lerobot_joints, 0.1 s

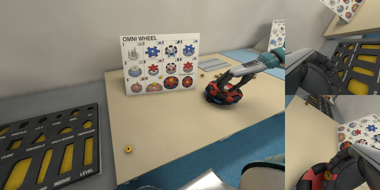R joints 106 107 -79 95 126 -85 -64, 364 -522 93, 2 3 -100, 59 81 4, 25, tips 15 27 124, 24 67 125, 6 67 126. L joints -28 79 83 130 111 -88 1, 363 361 173, 0 0 -100, -82 58 0, 31, tips 15 -24 125, 24 -70 126, 6 -70 125. Torso joints 176. Base. Head -23 44. Camera 203 -32 381, 66 -27 -70, -38 -92 0
{"right_j1.pos": 106.1, "right_j2.pos": 106.6, "right_j3.pos": -79.4, "right_j4.pos": 94.8, "right_j5.pos": 126.0, "right_j6.pos": -84.9, "right_j7.pos": -63.6, "right_grip.pos": 26, "right_thumb_x.pos": 15.2, "right_thumb_y.pos": 26.8, "right_thumb_z.pos": 124.4, "right_index_x.pos": 23.8, "right_index_y.pos": 67.1, "right_index_z.pos": 125.1, "right_middle_x.pos": 5.9, "right_middle_y.pos": 66.9, "right_middle_z.pos": 125.5, "left_j1.pos": -28.0, "left_j2.pos": 78.8, "left_j3.pos": 83.2, "left_j4.pos": 129.9, "left_j5.pos": 110.9, "left_j6.pos": -88.5, "left_j7.pos": 0.7, "left_grip.pos": 33, "left_thumb_x.pos": 15.0, "left_thumb_y.pos": -23.7, "left_thumb_z.pos": 124.8, "left_index_x.pos": 24.3, "left_index_y.pos": -69.9, "left_index_z.pos": 125.8, "left_middle_x.pos": 6.3, "left_middle_y.pos": -70.1, "left_middle_z.pos": 125.0, "t1.pos": 176.3, "forward.pos": 0.0, "left.pos": 0.0, "turn_left.pos": 0.0, "pan.pos": -22.5, "tilt.pos": 44.3}

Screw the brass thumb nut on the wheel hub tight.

{"right_j1.pos": 105.0, "right_j2.pos": 98.9, "right_j3.pos": -79.2, "right_j4.pos": 86.1, "right_j5.pos": 128.2, "right_j6.pos": -97.6, "right_j7.pos": -80.6, "right_grip.pos": 27, "right_thumb_x.pos": 15.0, "right_thumb_y.pos": 26.0, "right_thumb_z.pos": 124.4, "right_index_x.pos": 23.8, "right_index_y.pos": 67.1, "right_index_z.pos": 125.1, "right_middle_x.pos": 5.9, "right_middle_y.pos": 66.6, "right_middle_z.pos": 125.5, "left_j1.pos": -28.0, "left_j2.pos": 78.8, "left_j3.pos": 83.2, "left_j4.pos": 129.9, "left_j5.pos": 110.9, "left_j6.pos": -88.5, "left_j7.pos": 0.7, "left_grip.pos": 33, "left_thumb_x.pos": 14.9, "left_thumb_y.pos": -23.8, "left_thumb_z.pos": 124.8, "left_index_x.pos": 24.3, "left_index_y.pos": -70.0, "left_index_z.pos": 125.7, "left_middle_x.pos": 6.2, "left_middle_y.pos": -69.2, "left_middle_z.pos": 124.9, "t1.pos": 176.4, "forward.pos": 0.0, "left.pos": 0.1, "turn_left.pos": 0.0, "pan.pos": -22.4, "tilt.pos": 44.3}
